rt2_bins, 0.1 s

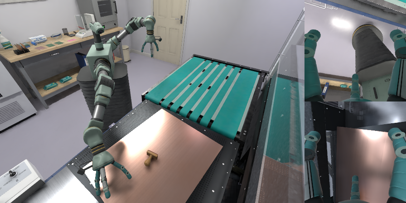R 150 -1014 56, 31 -77 -55, 2 59 -81, 142, tips 0 -82 147, 73 34 147, -71 41 147. L 452 -14 235, 0 0 -100, 0 -100 0, 142, tips 0 82 147, 71 -41 147, -71 -41 147. Camera 292 -1271 717, 10 76 -64, 99 -14 -1

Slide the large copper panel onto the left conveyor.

0 134 140 128 131 130 132 1 128 128 128 128 129 128 128 128 128 128 128 128 128 128 128 0 128 128 128 128 128 128 128 128 128
